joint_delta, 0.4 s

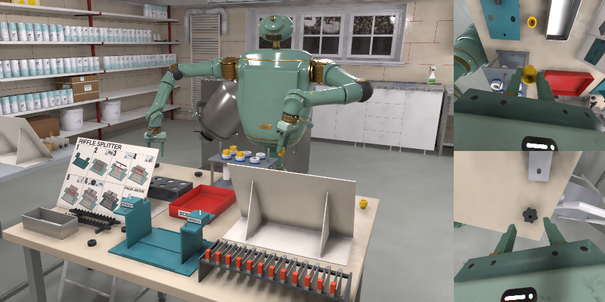R joints 74 86 -122 87 -101 47 -39, 256 -578 75, 0 0 -100, 46 -89 0, 56. L joints 79 45 -89 104 114 -89 -18, 427 163 239, -4 -22 -97, 98 -21 1, 30. Torso joints 509. Base. Camera 1939 570 663, -88 -38 -27, -40 92 1

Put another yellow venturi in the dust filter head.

R500500500501499500500500 L526416482546487499634496 B500500500
